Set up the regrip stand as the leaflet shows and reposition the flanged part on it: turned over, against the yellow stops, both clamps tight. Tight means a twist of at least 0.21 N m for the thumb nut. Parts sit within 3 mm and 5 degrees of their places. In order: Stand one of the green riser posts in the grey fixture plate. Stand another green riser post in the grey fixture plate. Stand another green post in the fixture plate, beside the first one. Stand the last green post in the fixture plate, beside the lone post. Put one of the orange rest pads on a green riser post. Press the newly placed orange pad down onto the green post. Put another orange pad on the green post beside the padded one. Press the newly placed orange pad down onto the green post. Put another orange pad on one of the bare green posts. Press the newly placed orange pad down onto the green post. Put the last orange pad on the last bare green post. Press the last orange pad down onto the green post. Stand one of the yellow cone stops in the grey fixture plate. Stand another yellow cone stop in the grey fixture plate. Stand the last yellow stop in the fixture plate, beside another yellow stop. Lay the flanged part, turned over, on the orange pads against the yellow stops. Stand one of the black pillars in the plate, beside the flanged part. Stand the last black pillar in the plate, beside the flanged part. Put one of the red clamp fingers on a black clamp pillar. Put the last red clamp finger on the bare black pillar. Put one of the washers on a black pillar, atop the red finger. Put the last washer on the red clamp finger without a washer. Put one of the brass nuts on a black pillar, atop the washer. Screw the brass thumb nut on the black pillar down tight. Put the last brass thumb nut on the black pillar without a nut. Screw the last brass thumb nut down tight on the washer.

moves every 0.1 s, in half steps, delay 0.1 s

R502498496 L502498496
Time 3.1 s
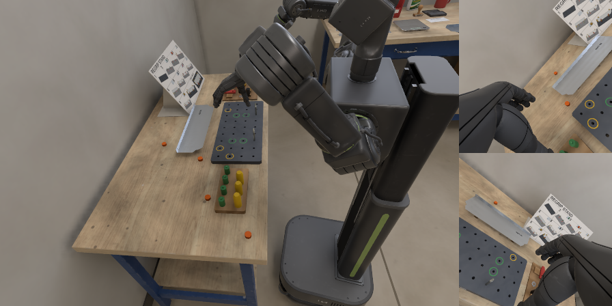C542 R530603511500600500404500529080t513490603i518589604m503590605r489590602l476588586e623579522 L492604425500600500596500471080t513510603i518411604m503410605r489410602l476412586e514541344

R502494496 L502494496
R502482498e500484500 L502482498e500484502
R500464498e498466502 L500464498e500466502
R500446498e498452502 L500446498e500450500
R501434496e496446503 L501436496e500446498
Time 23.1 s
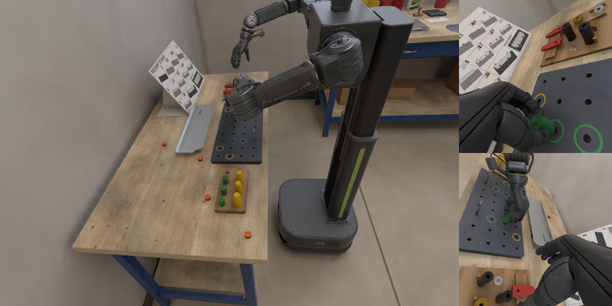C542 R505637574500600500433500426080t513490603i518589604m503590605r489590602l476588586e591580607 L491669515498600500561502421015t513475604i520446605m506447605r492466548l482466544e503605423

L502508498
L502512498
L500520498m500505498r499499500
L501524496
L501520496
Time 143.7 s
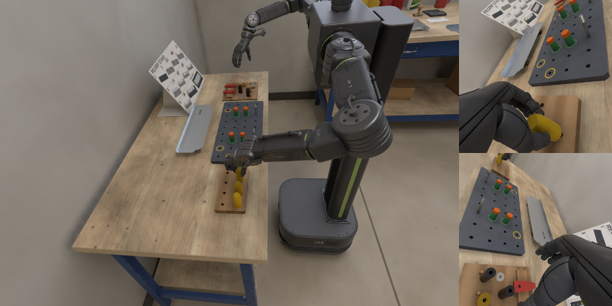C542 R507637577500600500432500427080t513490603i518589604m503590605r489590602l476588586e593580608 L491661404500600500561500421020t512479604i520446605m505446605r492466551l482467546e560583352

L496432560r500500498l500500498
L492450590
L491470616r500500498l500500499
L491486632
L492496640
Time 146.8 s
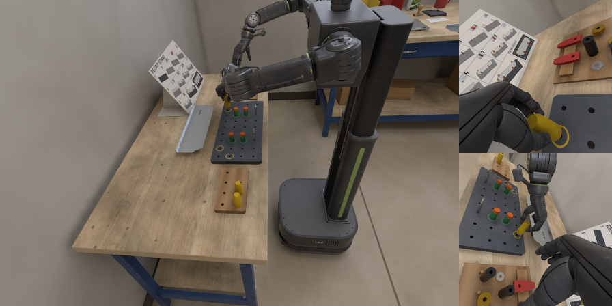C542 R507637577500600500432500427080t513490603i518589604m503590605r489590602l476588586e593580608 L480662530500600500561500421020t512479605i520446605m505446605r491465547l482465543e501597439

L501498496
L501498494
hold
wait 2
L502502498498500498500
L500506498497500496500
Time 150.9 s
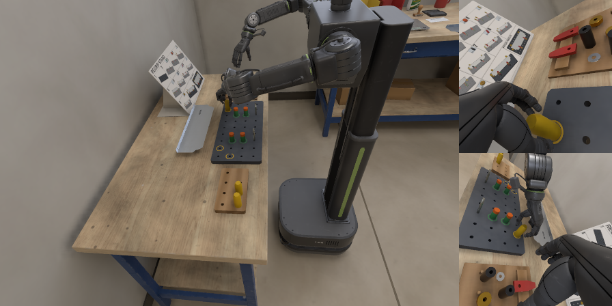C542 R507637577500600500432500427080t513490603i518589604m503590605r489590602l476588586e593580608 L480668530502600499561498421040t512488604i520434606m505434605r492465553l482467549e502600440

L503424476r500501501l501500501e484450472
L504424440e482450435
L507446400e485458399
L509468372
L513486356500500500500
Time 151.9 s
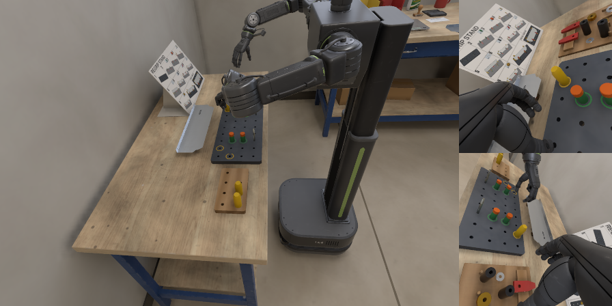C542 R507637577500600500432500427080t513490603i518589604m503590605r489590602l476588586e593580608 L482655494501600499561499421040t512487604i520434606m505434605r492466555l482467550e503589403

L512502348500500500500e571480372
L511502350e580478377
L513502350e590476385
L513502350e597474394
L513502350
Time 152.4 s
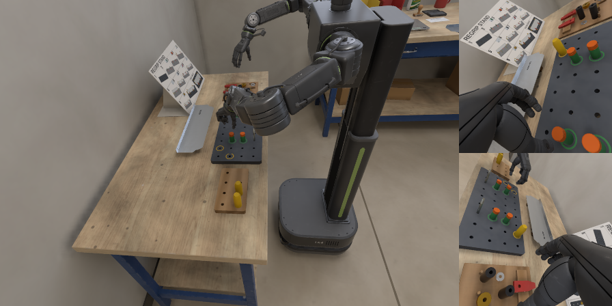C542 R507637577500600500432500427080t513490603i518589604m503590605r489590602l476588586e593580608 L484655463500600500561500421040t512488604i520434606m505434605r492466555l482467550e517585377

L513502350
L511502350
L511502350
L511502350
L511502350500500500500
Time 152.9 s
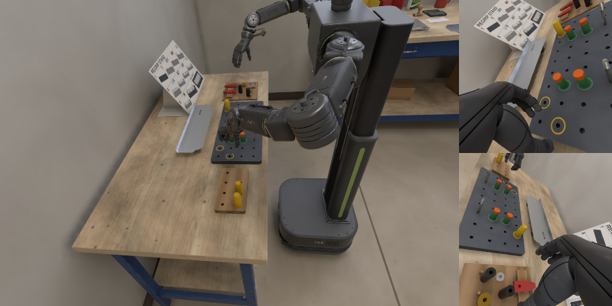C542 R507637577500600500432500427080t513490603i518589604m503590605r489590602l476588586e593580608 L486656433501600500561499421040t512488604i520434606m505434605r492466555l482467550e540582359

L511502350
L511502350
L512502358
L511500372500500502500
L509500402
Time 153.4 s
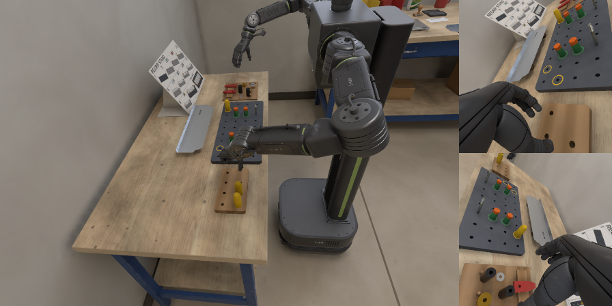C542 R507637577500600500432500427080t513490603i518589604m503590605r489590602l476588586e593580608 L488656406501600500561500421040t512488604i520434606m505434605r492466555l482467550e561582352

L505500442
L503500474
hold
hold
hold
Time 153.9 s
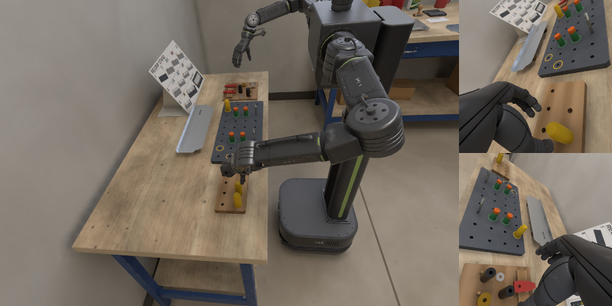C542 R507637577500600500432500427080t513490603i518589604m503590605r489590602l476588586e593580608 L489656391500600500561500421040t512488604i520434606m505434605r492466555l482467550e566583351

hold
hold
hold
L502500502
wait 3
L504524501
L506550501
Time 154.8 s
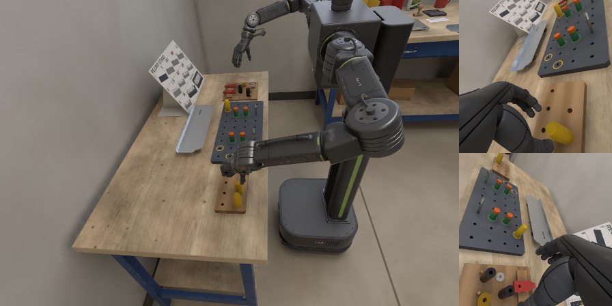C542 R507637577500600500432500427080t513490603i518589604m503590605r489590602l476588586e593580608 L489657391500600500561500421040t512487604i520434606m505434605r492466555l482467550e566583351

L506564501
L504560501
L502540500
hold
hold
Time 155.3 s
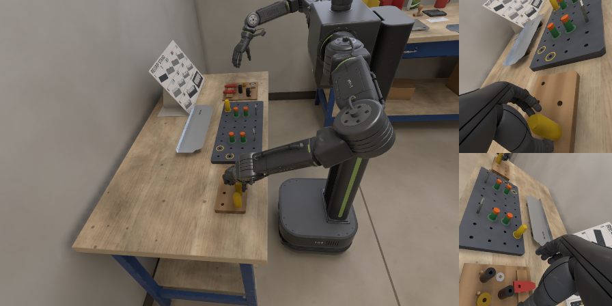C542 R507637577500600500432500427080t513490603i518589604m503590605r489590602l476588586e593580608 L490667391500600500561500421040t512488604i520434606m505434605r492466555l482467550e561583352

hold
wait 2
Lt500495500i500506500m500505500
hold
Li500506500m500505500
Lt500496500i500506500m500505500
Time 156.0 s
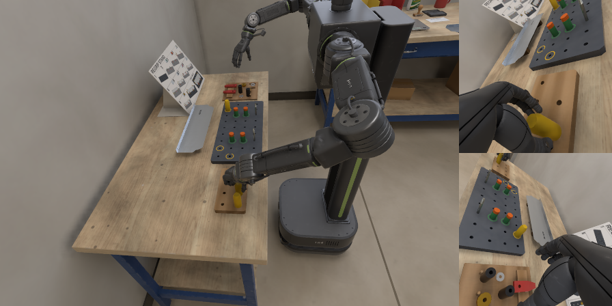C542 R507637577500600500432500427080t513490603i518589604m503590605r489590602l476588586e593580608 L490668391500600500561500421036t512485604i520437606m505437605r492466555l482467550e561583352

Lt500496500i500506500m500505500
Lt500496500i500506500m500505500
Lt500496500i500506500m500505500
Lt500501500i500501500m500505500
Lt501497499i499503499m500501499
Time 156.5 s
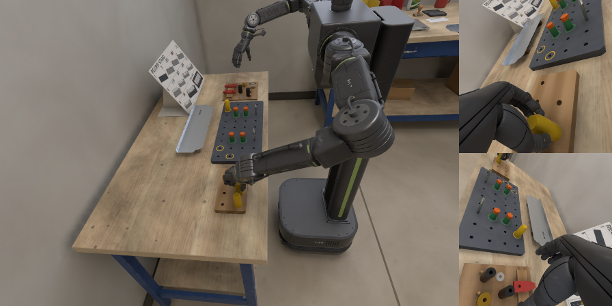C542 R507637577500600500432500427080t513490603i518589604m503590605r489590602l476588586e593580608 L490668391500600500561500421022t512480605i521446606m505444606r492466555l482467550e561583352

L502500498t501491498i499505498m500503498r500500499l500500499
Lt501488497r500500497l500500498
Lt501490498
L502484500i499506498m500504498l501500498
L502460500r500500498l501500498
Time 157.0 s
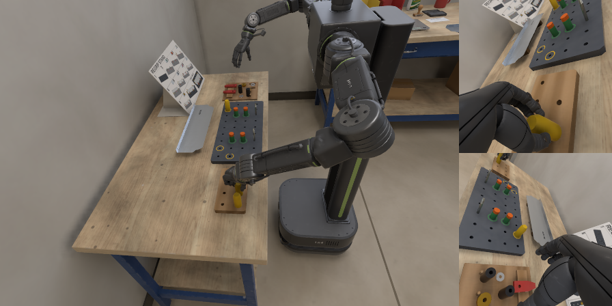C542 R507637577500600500432500427080t513490603i518589604m503590605r489590602l476588586e593580608 L490668391500600500561500421020t513479604i520447605m505445605r492466553l482467549e561583352

L498440512t500490498r500500498
L494434531m500504499r500500498l500500498
L486446563t501488498m500505499r500500498l500500498
L474466593t502487497i499507498r500500498
L464484618m500506498r500499498l500500498
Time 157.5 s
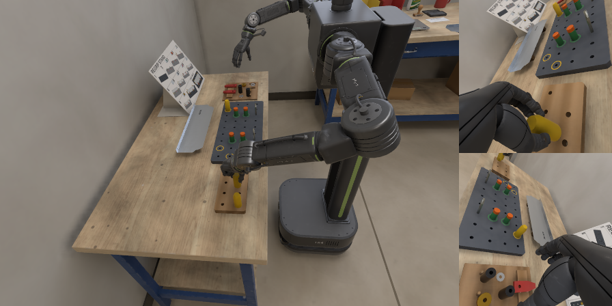C542 R507637577500600500432500427080t513490603i518589604m503590605r489590602l476588586e593580608 L489658395500600500561500421020t512479604i520447605m505445605r492467550l482467546e563582351

L463494630
L462496636i498507498l500499499e393498534
L464496637e389494544
L464496637r500499499l500499499e386492554
L464496637
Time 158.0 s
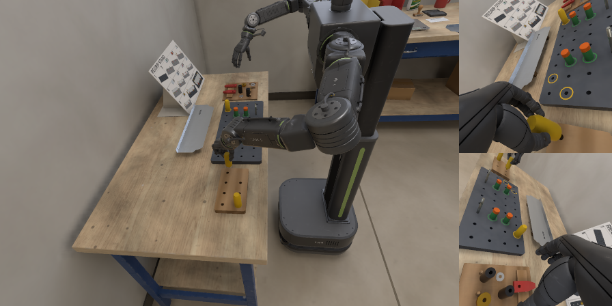C542 R507637577500600500432500427080t513490603i518589604m503590605r489590602l476588586e593580608 L481656421500600499561499421020t512479604i520447605m505445605r492466548l482466544e544582357

L462496636
L462498636
L466512619r499499499
L476536590
L487542555
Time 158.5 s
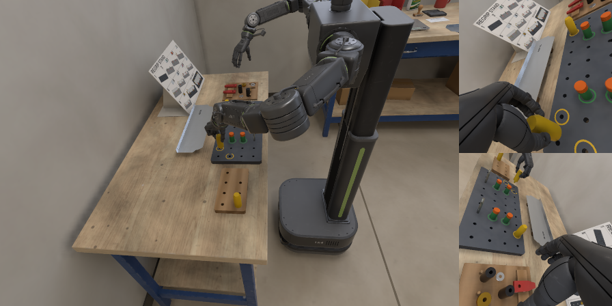C542 R507637577500600500432500427080t513490603i518589604m503590605r489590602l476588586e593580608 L473657448500600499561499421020t512479604i520447605m505445605r492465547l482465543e522583371

L497532526
L499516508
hold
hold
hold
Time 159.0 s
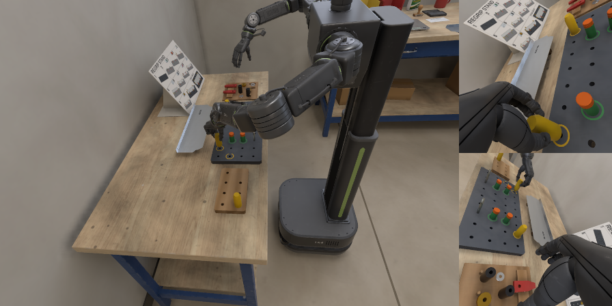C542 R507637577500600500432500427080t513490603i518589604m503590605r489590602l476588586e593580608 L471662456500600500561500421020t512479604i520447605m505445605r491464547l482465543e517587377

L502498498
hold
L502500498
L502502500496500499500
L502504500494500499500
L502506500
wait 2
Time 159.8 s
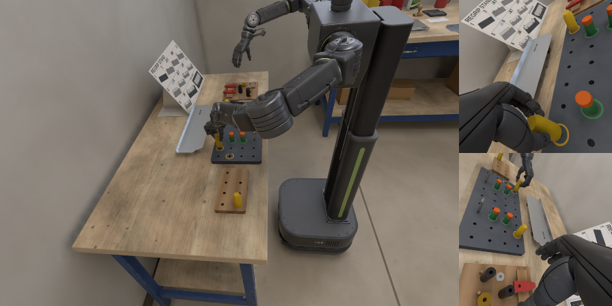C542 R507637577500600500432500427080t513490603i518589604m503590605r489590602l476588586e593580608 L471663456500600498561498421020t512479604i520447605m505445605r491464547l482465543e516587378

L502500498
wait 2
L502500500
L502502500
L502504498e495496505
L502506498t500487496i499507498
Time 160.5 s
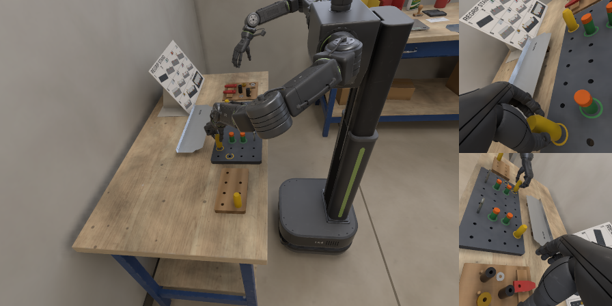C542 R507637577500600500432500427080t513490603i518589604m503590605r489590602l476588586e593580608 L471664456500600497561498421020t512479604i520447605m505445605r491464547l482465543e516588378

L502508498
L502512498
L502516498
L502520498
hold
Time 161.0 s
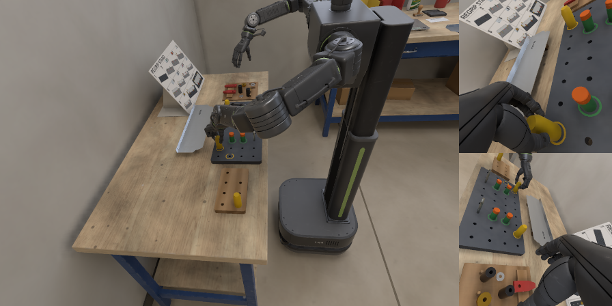C542 R507637577500600500432500427080t513490603i518589604m503590605r489590602l476588586e593580608 L470667456500600497561498421020t511479604i520447605m505445605r491464547l482465543e516588379

hold
L502502498
Lt502487497
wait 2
Lt501493499i499503499m500503499
Lt499500500i500499500m500500501
Lt500501500m500499500
Lt500501500i500498500m500498500
Lt500502500i500498500m500498499
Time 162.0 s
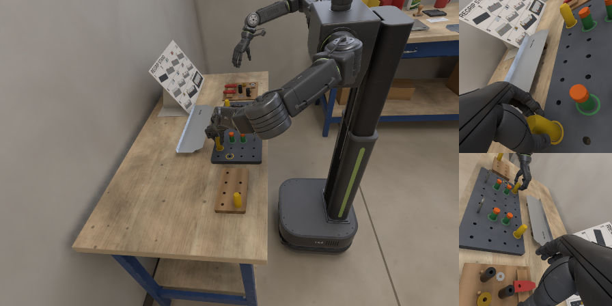C542 R507637577500600500432500427080t513490603i518589604m503590605r489590602l476588586e593580608 L471668456500600497561498421022t511480604i520446605m505444606r491464547l482465543e515589379

Lt500503500i500497500m500497500
Lt501508500i500490500m500491500r500501503l500500502
Lt501506500m500492500l500501502
Lt501503500r500501506l501502505
Ll500501503
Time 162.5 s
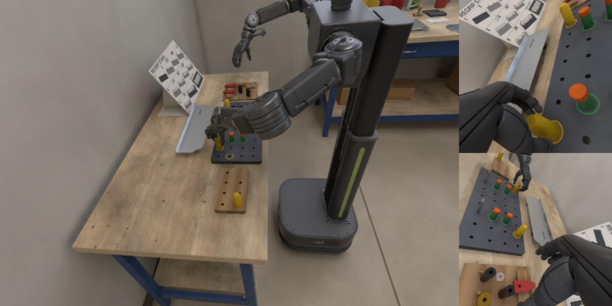C542 R507637577500600500432500427080t513490603i518589604m503590605r489590602l476588586e593580608 L471668456500600497561498421039t512487604i520436605m505435605r491465549l482466545e515589379

Ll500500502
Lr500500502l500500501
Ll501500501
Ll501500501
L502480498r500500501l500500501
L502446498l500500501
L507424479l500500501
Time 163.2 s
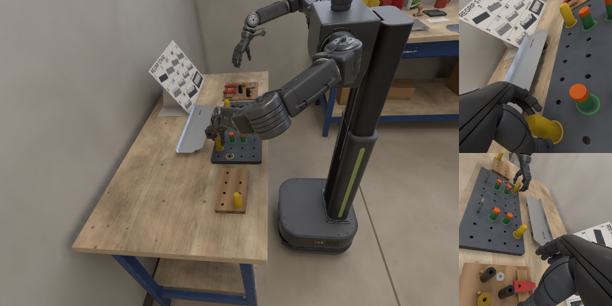C542 R507637577500600500432500427080t513490603i518589604m503590605r489590602l476588586e593580608 L471668456500600497561498421040t512487604i520435605m505434605r491466554l482467548e515589379

L515424444r500501501
L524444406
L530470379502500500500
L534490363
L535500357
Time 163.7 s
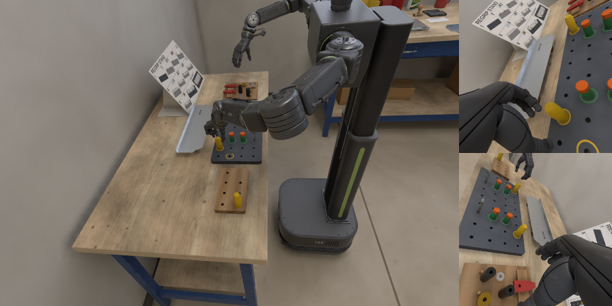C542 R507637577500600500432500427080t513490603i518589604m503590605r489590602l476588586e593580608 L473655444500600497561498421040t512487604i520435605m505434605r491466556l482467549e525582368

L535502355502500498500
L535504353
L533504353
L535504353
L535504353
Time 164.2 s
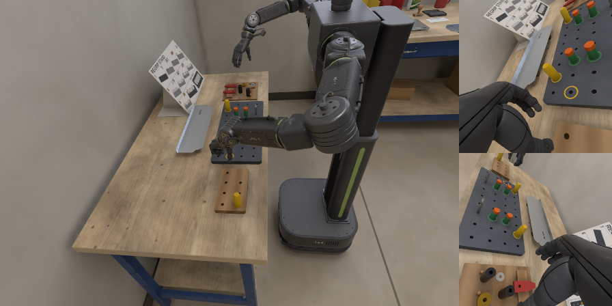C542 R507637577500600500432500427080t513490603i518589604m503590605r489590602l476588586e593580608 L479655417500600499561499421040t512487604i520435605m505434605r491466556l482467549e548582355

L533502355502500500500
L532504361
L528502377e555504493
L522500406e539506497
L515500444e522510499
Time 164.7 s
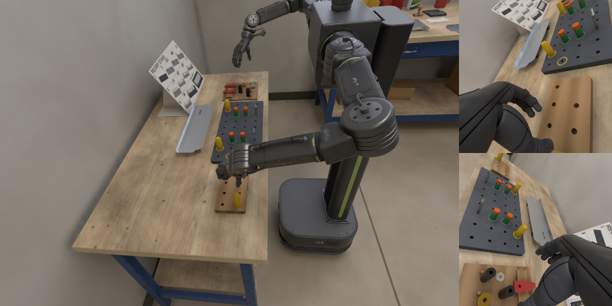C542 R507637577500600500432500427080t513490603i518589604m503590605r489590602l476588586e593580608 L486656386500600500561500421040t512487604i520435605m505434605r491466556l482467549e564582351

Le508504499
hold
hold
hold
L502526500
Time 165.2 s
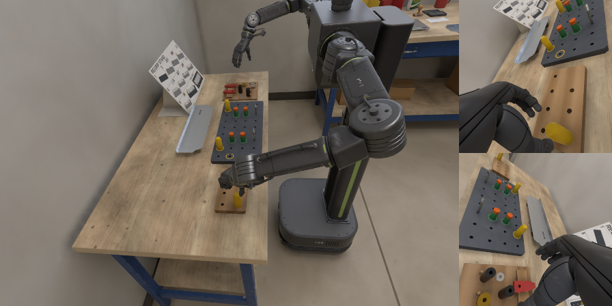C542 R507637577500600500432500427080t513490603i518589604m503590605r489590602l476588586e593580608 L488656379500600500561500421040t512487604i520435605m505434605r491466556l482467549e567583351

L502550500
L502564498
L502560498
L502540498
hold
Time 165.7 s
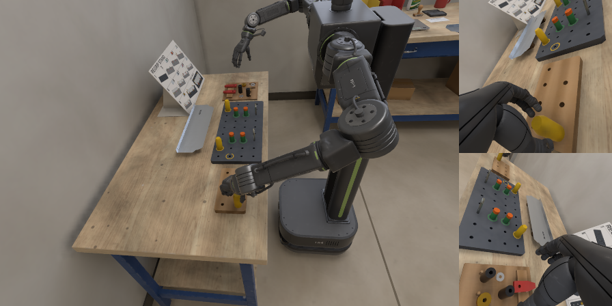C542 R507637577500600500432500427080t513490603i518589604m503590605r489590602l476588586e593580608 L488666379500600500561500421040t512487604i520435605m505434605r491466556l482467549e563583351

hold
hold
hold
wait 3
L502498502
hold
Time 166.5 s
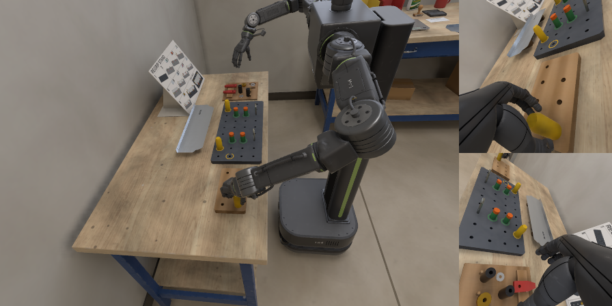C542 R507637577500600500432500427080t513490603i518589604m503590605r489590602l476588586e593580608 L488668379500600500561500421040t512487604i520435605m505434605r491466556l482467549e561583352

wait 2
Lt500497500i500503500m500503500
Lt500495500i499505500m500505500
Li500505500m500505500
Lt500496500i500506500m500505500
Lt500496500i500505500m500505500
Li500506500m500505500
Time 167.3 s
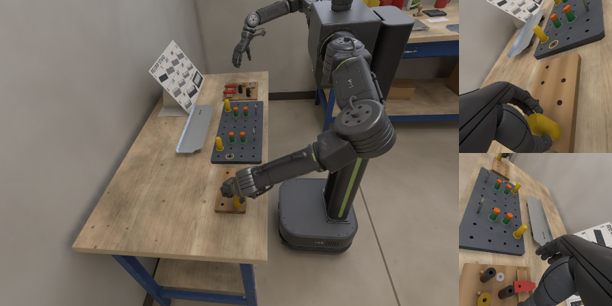C542 R507637577500600500432500427080t513490603i518589604m503590605r489590602l476588586e593580608 L488668379500600500561500421029t513482604i520440605m505440605r491466556l482467549e561583352

Lt500496500i500506500m500505500
Lt500496500i500502500m500505500
Lt501500500i500502500m500501500
Lt501495499i499504499m500502499r500500499
Lt501490498i499507498m500504498r500500498l501500498
Li499506498r500500497
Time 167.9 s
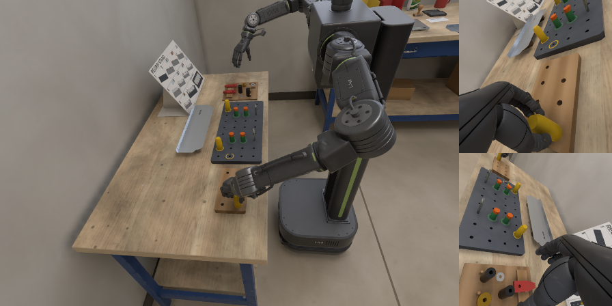C542 R507637577500600500432500427080t513490603i518589604m503590605r489590602l476588586e593580608 L488668379500600500561500421023t513480605i520445606m505445606r491466556l482467549e561583352

L502494500t500489497i499507498m500505498
L502474500r500500498l500500498
L501450504t501489497r500500498
L500436518r500500498l500500498
L497436538t502488497m500506498r500500498l500499498
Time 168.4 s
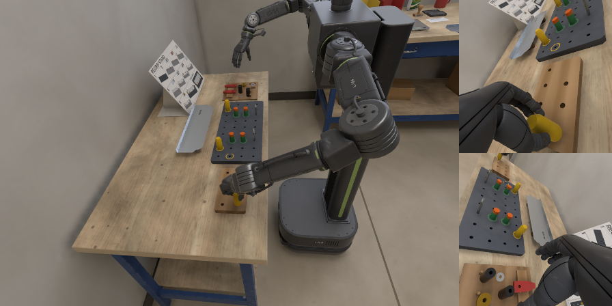C542 R507637576500600500432500427080t513490603i518589604m503590605r489590602l476588586e593580608 L488663379500600500561500421020t512479604i520446606m505445605r492467552l482467546e563583351

L495454572t502487497i498508498r500500498
L491474604t502486497r500500498l500499498
L488488623r500499498
L487494631
L488496636r500499499l500499499
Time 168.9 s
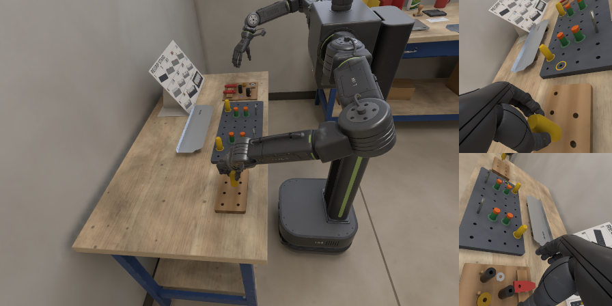C542 R507637577500600500432500427080t513490603i518589604m503590605r489590602l476588586e593580608 L486656396500600499561499421020t513479604i520446606m506446605r492466549l482466544e562582351

L490498636
L490496636
L488496636t501486496r500499499
L488498636e399502545
L489504630e398502553
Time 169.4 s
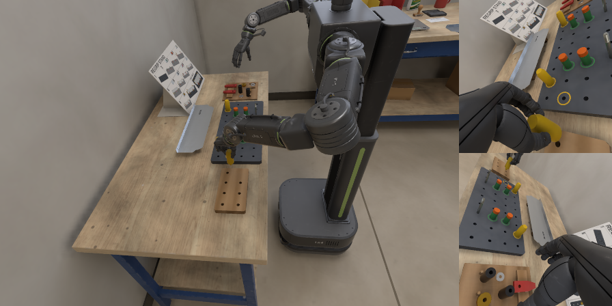C542 R507637577500600500432500427080t513490603i518589604m503590605r489590602l476588586e593580608 L483656421500600499561499421020t513479604i520446606m506446605r492465548l482465543e546583356

L493522604
L497540570
L499538536
L502524514
hold
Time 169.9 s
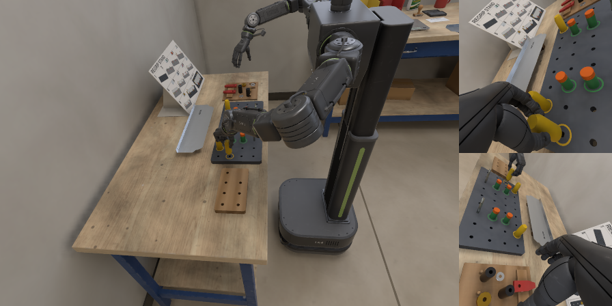C542 R507637577500600500432500427080t513490603i518589604m503590605r489590602l476588586e593580608 L481662441500600499561499421020t513479604i520446606m506445605r492465547l482465543e530585365

hold
hold
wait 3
L502498496
hold
hold
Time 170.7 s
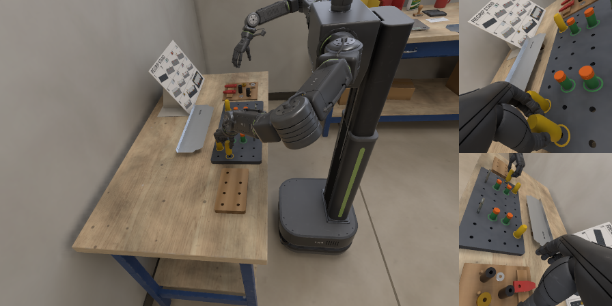C542 R507637577500600500432500427080t513490603i518589604m503590605r489590602l476588586e593580608 L481662441500600500561500421020t513479604i520446606m506445605r492465547l482465543e530586365

hold
L502502500502500498500
L502504500504500499500
L502506500504500499500
L502506500
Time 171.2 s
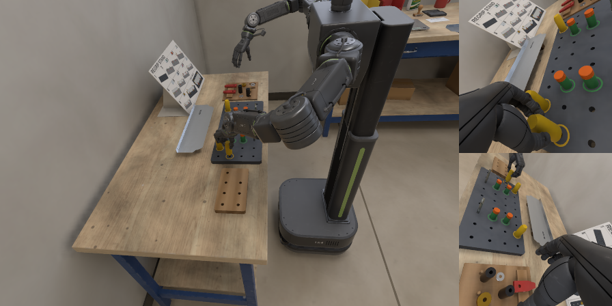C542 R507637577500600500432500427080t513490603i518589604m503590605r489590602l476588586e593580608 L481663441501600501561500421020t513479604i520446606m506445605r492465547l482465543e530586365

L502506500
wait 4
L502498498
L502500498
L502504498
L502508498
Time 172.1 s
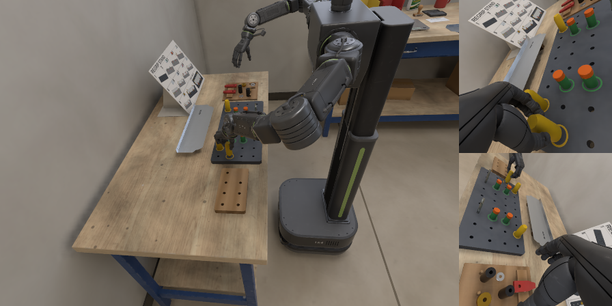C542 R507637577500600500432500427080t513490603i518589604m503590605r489590602l476588586e593580608 L481664442501600502561501421020t513479604i520446606m506445605r492465547l482465543e530586365

L502512498
L502516498
L502520498
hold
L502508500
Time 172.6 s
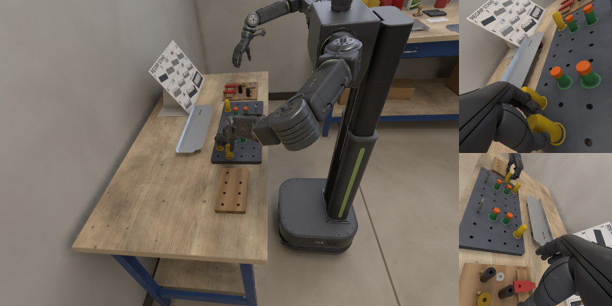C542 R507637577500600500432500427080t513490603i518589604m503590605r489590602l476588586e593580608 L481667441501600502561501421020t513479604i520446606m506445605r492465547l482465543e529588366

hold
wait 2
Lt501493499i500504499m500503499
Lt501500500i500501500m500501500
Lt500501500i500499500m500499500
Lt500501500i499498500m500498500
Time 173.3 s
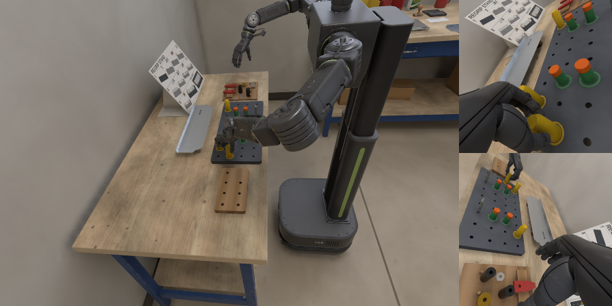C542 R507637577500600500432500427080t513490603i518589604m503590605r489590602l476588586e593580608 L481668442501600502561501421021t512479605i520446606m506445605r492465547l482465543e529588366

Lt500502500i499497500m500497500
Lt500502500i500497500m500497500
Lt500508500i500490500m500492500r500501503l501502502
Lt500506500i500491499m500492500l500501502
Lt500504500r500502504l500502505
Lr500500505l500500503
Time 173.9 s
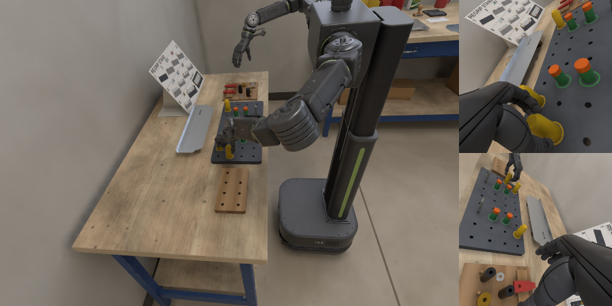C542 R507637577500600500432500427080t513490603i518589604m503590605r489590602l476588586e593580608 L481668441501600502561501421039t512487605i520435606m506436605r492466550l482466545e529588366

Lr500500504l500500502
Ll500500501
Lr500500502l500500501
Ll500500501
L502480498l501501502
L500446498
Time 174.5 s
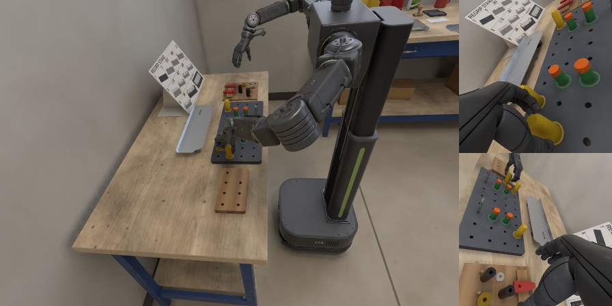C542 R507637577500600500432500427080t513490603i518589604m503590605r489590602l476588586e593580608 L481668441501600502561501421040t512487605i520434605m506434605r492466555l482467548e529588366

L497412510500504502500
L492390527497512508500
L482396558496528516500e469456520
L470418589493544525500
L461442614490558531500
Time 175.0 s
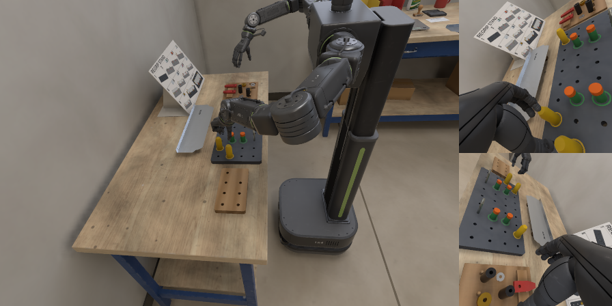C542 R507637577500600500432500427080t513490603i518589604m503590605r489590602l476588586e593580608 L479650447495600500554503416040t512487605i520434605m506434605r492466556l482468550e529582365

L457456628489564537500
L455464631489566539500
L457468632491566539500
L458480622489570539500
L462498606485574536500
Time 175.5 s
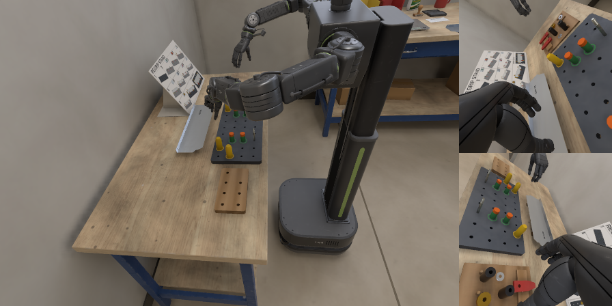C542 R507637577500600500432500427080t513490603i518589604m503590605r489590602l476588586e593580608 L469642473471596500510503401040t512487605i520434605m506434605r492466556l482468550e512577383

L467514580478576531500
L474524557469576522500
L483528538463578517500e467518584
L488530529460578515500e473514583
L489534523460580515500e476514588
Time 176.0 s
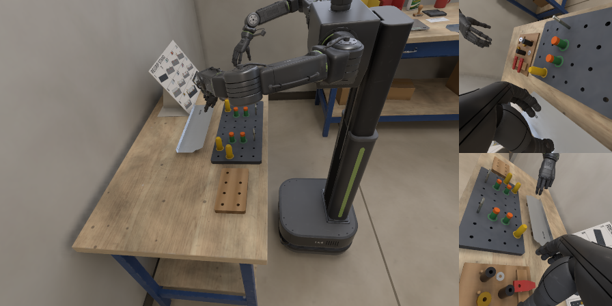C542 R507637577500600500432500427080t513490603i518589604m503590605r489590602l476588586e593580608 L462645487455589502459481411040t512487605i520434605m506434605r492466556l482468550e502578402

L489538521458578515500
L489542519458578515500
L490544517458578515500
L490548515456578512500
L490548513456578514500
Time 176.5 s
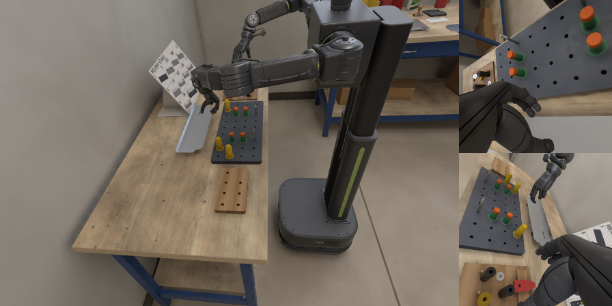C542 R507637577500600500432500427080t513490603i518589604m503590605r489590602l476588586e593580608 L459653492448586503425457450040t512487605i520434605m506434605r492466556l482468550e498582420

L490546513458572513500
L493540511464566513500e507514584
L495528507472550511500
L498516504
L500506500492512503500
